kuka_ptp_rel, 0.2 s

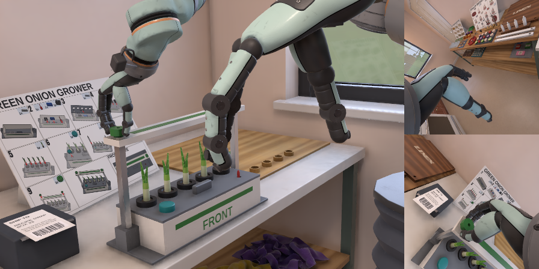R joints 96 84 -106 112 -145 97 -93, 460 -411 236, 0 0 -100, 43 -90 0, 26, tips 13 20 104, 20 58 106, 6 59 105. L joints 71 48 -43 119 104 -131 119, 457 115 335, 0 0 -100, -100 0 0, 81, tips 13 10 103, 18 -89 104, 3 -90 105. Torso joints 358. Base. Camera 628 387 421, -37 -90 -25, -92 39 -5

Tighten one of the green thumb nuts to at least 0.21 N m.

R: PTP_REL {A1 0.42, A2 -5.63, A3 -0.20, A4 -6.68, A5 2.63, A6 11.30, A7 7.65}
R: GRIP(16.9)
R: SET_thumb({thumb_x 0.5, thumb_y 7.0, thumb_z -1.4})
R: SET_index({index_x -0.4, index_y -4.5, index_z -0.9})
R: SET_middle({middle_x -0.5, middle_y -3.8, middle_z -0.9})
L: PTP_REL {A1 -0.07, A2 -0.06, A3 0.05, A4 -0.13, A5 -0.10, A6 0.04, A7 -0.17}
